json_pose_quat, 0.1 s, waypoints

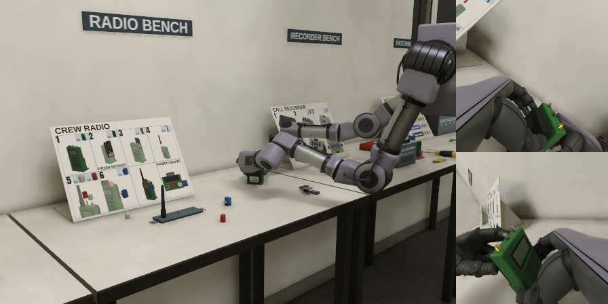R 644 77 844, -27 82 -50, 95 31 0, 54, tips 15 13 124, 24 82 125, 5 81 125, -12 43 55, -28 40 51. L 637 107 895, 28 -90 -34, -96 -30 0, 40, tips 15 -18 124, 23 -73 125, 5 -73 125, -12 -43 56, -28 -40 51. Base. Camera -166 1464 1229, 55 -81 -19, -83 -56 -1
{"right": {"position": [0.644, 0.077, 0.844], "rotation": [0.405, -0.507, -0.701, -0.294], "gripper": 0.054, "thumb": [0.015, 0.013, 0.124], "index": [0.024, 0.082, 0.125], "middle": [0.005, 0.081, 0.125], "ring": [-0.012, 0.043, 0.055], "little": [-0.028, 0.040, 0.051]}, "left": {"position": [0.637, 0.107, 0.895], "rotation": [0.342, 0.660, -0.485, 0.461], "gripper": 0.040, "thumb": [0.015, -0.018, 0.124], "index": [0.023, -0.073, 0.125], "middle": [0.005, -0.073, 0.125], "ring": [-0.012, -0.043, 0.056], "little": [-0.028, -0.040, 0.051]}, "base": [0.000, 0.000, 0.000]}

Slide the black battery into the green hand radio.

{"right": {"position": [0.643, 0.076, 0.838], "rotation": [0.404, -0.511, -0.699, -0.295], "gripper": 0.040, "thumb": [0.014, 0.047, 0.116], "index": [0.024, 0.066, 0.123], "middle": [0.005, 0.063, 0.120]}, "left": {"position": [0.636, 0.106, 0.895], "rotation": [0.346, 0.657, -0.482, 0.465], "gripper": 0.042, "thumb": [0.015, -0.017, 0.124], "index": [0.023, -0.074, 0.125], "middle": [0.005, -0.074, 0.125], "little": [-0.027, -0.040, 0.051]}}
